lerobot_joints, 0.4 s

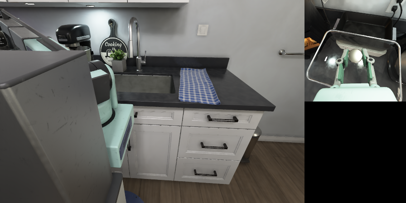R joints -55 101 189 189 -33 -63 45, 689 722 1161, 74 21 -64, 27 -96 0, 36. Torso joints 656. Base. Camera -344 -238 1314, 87 5 -50, 7 -100 1
{"j1.pos": -55.1, "j2.pos": 101.1, "j3.pos": 189.1, "j4.pos": 189.1, "j5.pos": -33.2, "j6.pos": -62.8, "j7.pos": 44.6, "grip.pos": 38, "t1.pos": 656.3, "forward.pos": 0.0, "left.pos": 0.0, "turn_left.pos": 0.0}

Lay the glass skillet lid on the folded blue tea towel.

{"j1.pos": -62.7, "j2.pos": 102.2, "j3.pos": 157.2, "j4.pos": 157.2, "j5.pos": -37.2, "j6.pos": -68.0, "j7.pos": 50.6, "grip.pos": 27, "t1.pos": 656.4, "forward.pos": -0.1, "left.pos": -0.1, "turn_left.pos": 0.0}
